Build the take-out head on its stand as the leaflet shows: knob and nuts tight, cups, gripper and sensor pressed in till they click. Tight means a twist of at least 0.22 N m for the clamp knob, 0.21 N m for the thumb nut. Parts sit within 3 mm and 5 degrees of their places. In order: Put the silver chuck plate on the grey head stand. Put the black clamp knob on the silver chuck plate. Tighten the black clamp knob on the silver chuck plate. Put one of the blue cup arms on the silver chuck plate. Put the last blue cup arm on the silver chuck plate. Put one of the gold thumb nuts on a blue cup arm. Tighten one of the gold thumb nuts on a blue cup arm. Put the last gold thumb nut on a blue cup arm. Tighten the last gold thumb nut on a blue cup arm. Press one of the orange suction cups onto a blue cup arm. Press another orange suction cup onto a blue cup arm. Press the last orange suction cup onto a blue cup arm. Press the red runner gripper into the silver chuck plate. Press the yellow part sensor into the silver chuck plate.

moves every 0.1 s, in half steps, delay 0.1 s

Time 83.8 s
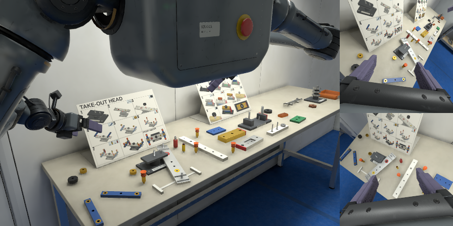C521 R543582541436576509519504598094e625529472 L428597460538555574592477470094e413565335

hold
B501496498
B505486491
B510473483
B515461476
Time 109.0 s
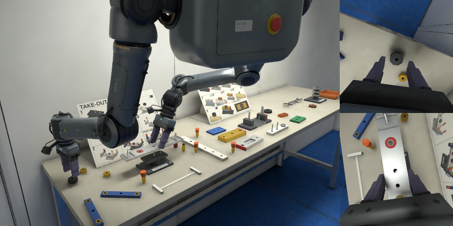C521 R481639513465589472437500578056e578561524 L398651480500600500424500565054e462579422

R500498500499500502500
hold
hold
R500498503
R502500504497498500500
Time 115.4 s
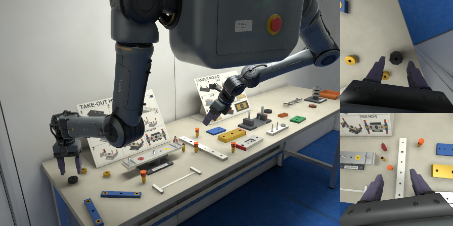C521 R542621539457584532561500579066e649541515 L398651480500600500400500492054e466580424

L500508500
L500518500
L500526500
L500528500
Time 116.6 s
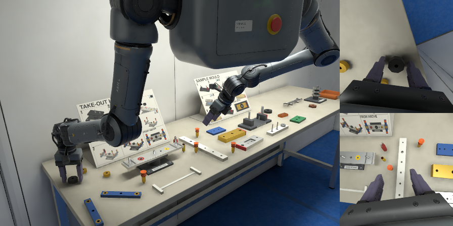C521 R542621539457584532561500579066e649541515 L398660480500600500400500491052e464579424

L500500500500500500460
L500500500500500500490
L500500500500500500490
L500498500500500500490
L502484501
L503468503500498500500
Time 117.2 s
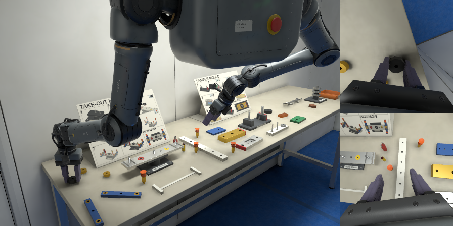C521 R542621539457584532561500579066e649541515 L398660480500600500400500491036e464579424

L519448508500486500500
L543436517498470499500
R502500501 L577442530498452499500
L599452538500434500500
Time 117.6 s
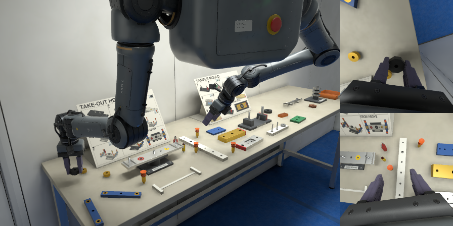C521 R542621539457584532561500579066e649541515 L403649482500600500402500480036e470581423

L613466542500424500500
L616478545501422498500
L618482546501422498500
L618482546498422499500
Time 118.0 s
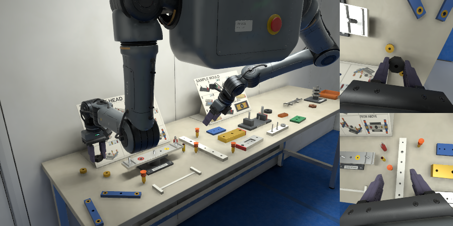C521 R542621539457584532561500579066e649541515 L426641491499600500427500431036e478582417

L616482545498422499500
L615480546501422498500
L615482546501422498500
L613486545501422498500
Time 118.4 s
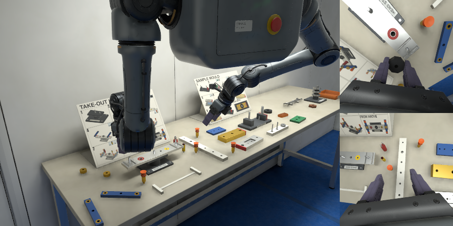C521 R542621539457584532561500579066e649541515 L452637501499600500479500402036e476582417

L602496541500430500500
L585506532500442500500
L557516522500462497500
L531520513501480498500
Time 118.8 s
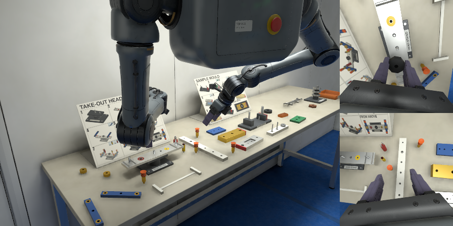C521 R542621539457584533561500579066e649541515 L475636510499600500532500405036e475581425

L512514505500492500500
hold
L498500499500500500500
hold
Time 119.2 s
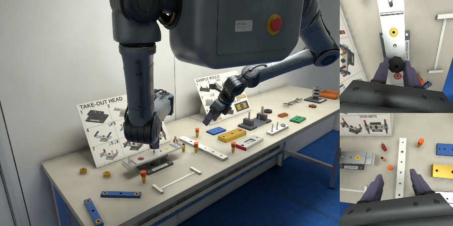C521 R542621539457584532561500579066e649541515 L479639511500600500541500409036e479581428

L500500500
hold
L499498502
hold
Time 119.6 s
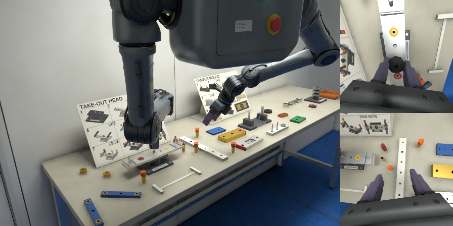C521 R542621539457584532561500579066e649541515 L479638511500600500541500409036e479581428

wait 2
L500502500
L500508500
L500512500
L500510500
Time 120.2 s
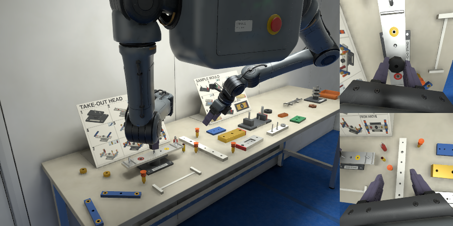C521 R542621539457584532561500579066e649541515 L479640511500600500541500409036e480581428

L500510500
L499510502
L500510500
L500510500
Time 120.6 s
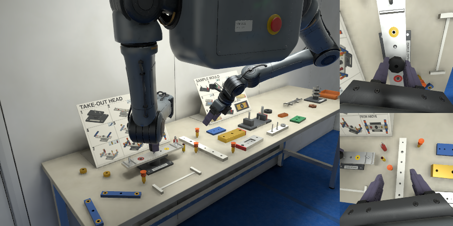C521 R542621539457584532561500579066e649541515 L479642512500600500541500409036e482581428

L500510500
L500510500
L500508500
L499504502
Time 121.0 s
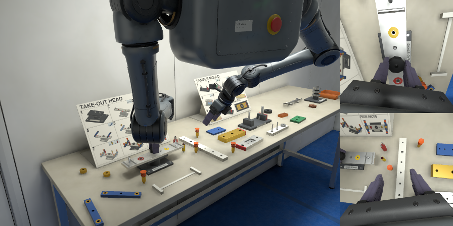C521 R542621539457584532561500579066e649541515 L479644512500600500541500409036e484581428

L499506502
L499508502
L499510502
L499500502
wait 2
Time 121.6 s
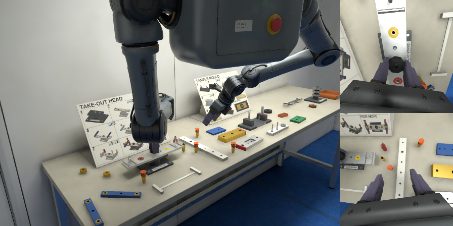C521 R542621539457584532561500579066e649541515 L479644512500600500541500409036e484581428

hold
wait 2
L499500502502544501500
L499500502501590498500
L499500502500606500500
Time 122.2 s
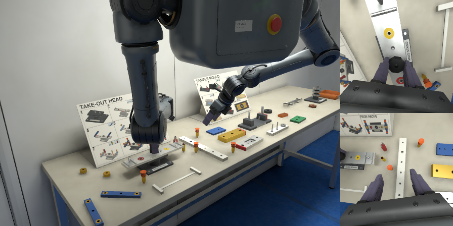C521 R542621539457584532561500579066e649541515 L479644511500600500519500402036e484581427

L499500502502608501500
L499500502500608500500
L499500502500608500500
L499500502501608498500
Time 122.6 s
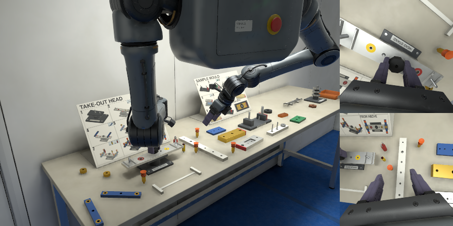C521 R542621539457584532561500579066e649541515 L479644511500600500441500420036e483581423

L499500502500608500500
L499500502500608500500
L499500502500606500500
L499500502500606500500
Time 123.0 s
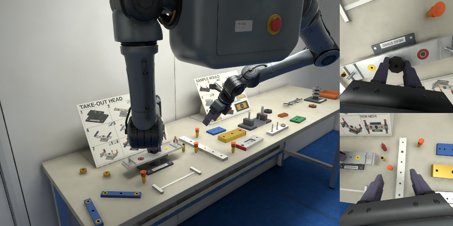C521 R542621539457584532561500579066e649541515 L479644511500600500401500489036e482582421

L499500502500608500500
L499500502500608500500
L499500502500606500500
L499500502500606500500
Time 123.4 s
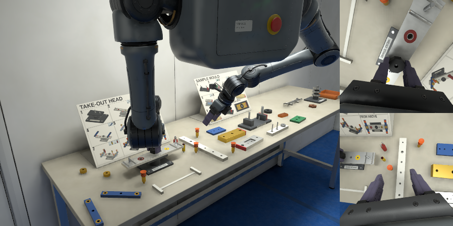C521 R542621539457584532561500579066e649541515 L479644511500600500424500565036e481582422

L500500500500608500500
L500500500500608500500
L500500500500606500500
L500500500500606500500
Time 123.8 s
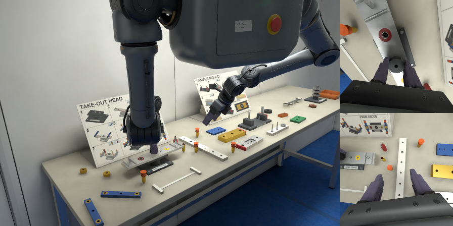C521 R542621539457584533561500579066e649541515 L479644511500600500497500600036e480581425

L500500500500606500500
L500500500500606500500
L500500500500606500500e481494523
L500500500500606500500e487496513
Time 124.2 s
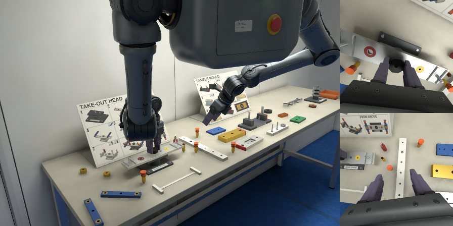C521 R542621539457584533561500579066e649541515 L479644512500600500571500570036e477580430

L500500500500606500500e492498506
L500500500500606500500e497500503
L500500500500606500500e500500500
L500500500500606500500e495500503
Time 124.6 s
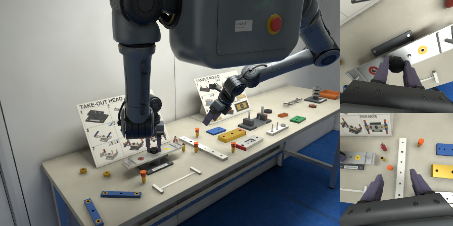C521 R542621539457584532561500579066e649541515 L479644512500600500600500495036e475579432

L500500500500598500512e491498508
L500500500500560500500
L500500500500520500500
hold
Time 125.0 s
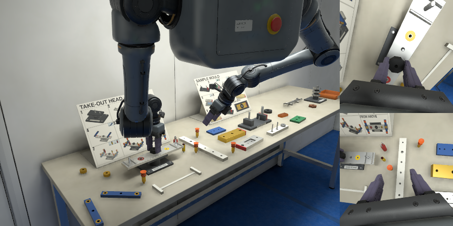C521 R542621539457584532561500579066e649541515 L479644512500600500581500442036e474579434

hold
hold
L500500500500492500500
L500500500500456500500
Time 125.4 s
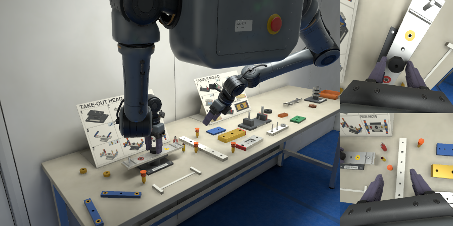C521 R542621539457584532561500579066e649541515 L479644512500600500582500442048e473579434

L500500500500418500500
L501500498500402500500
L498500499502398501500
L500500500502398501500
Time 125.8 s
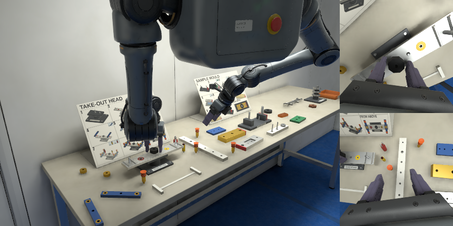C521 R542621539457584532561500579066e649541515 L479644512501600500600499500048e477580430

L500500500500400500500
L500500500500400500500
L500500500499400502500
L498500499499400502500
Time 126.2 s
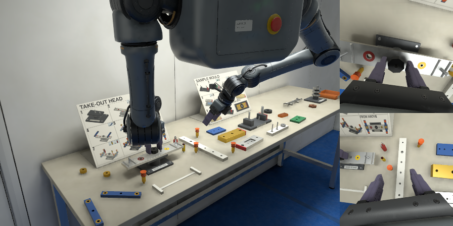C521 R542621539457584532561500579066e649541515 L479644511500600500570500571048e480581425

L500500500502400501500
L500500500502400501500
L500500500500400500500
L499500502500400500500
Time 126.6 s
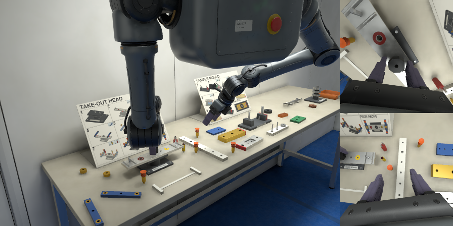C521 R542621539457584532561500579066e649541515 L479644511500600500500500600048e481581422

L502500501500400500500
L500500500500398500500
L500500500500398500500
L500500500500400500500
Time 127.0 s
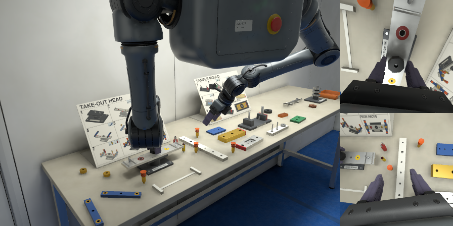C521 R542621539457584532561500579066e649541515 L479644512501600500429500570048e482581421

L500500500499400502500
L500500500499400502500
L500500500500400500500e506498515
L500500500500400500500
